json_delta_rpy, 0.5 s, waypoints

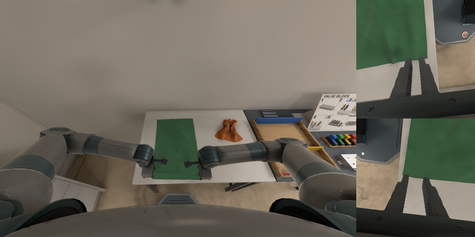R 312 -124 93, 5 0 -100, 100 2 5, 30. L 319 148 66, 0 0 -100, -100 -2 0, 15. Base. Head 0 52. Camera 130 0 818, 61 0 -79, 0 -100 0

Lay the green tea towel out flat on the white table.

{"right": {"position": {"x": 0.0, "y": 0.1, "z": 0.0}}, "left": {"position": {"x": -1.5, "y": -5.8, "z": -60.5}, "rotation": {"roll": -0.5, "pitch": 0.1, "yaw": -0.5}}, "base": {"forward": 0.1, "left": 0.0, "turn_left": 0.0}, "head": {"pan": 0.1, "tilt": 0.0}}
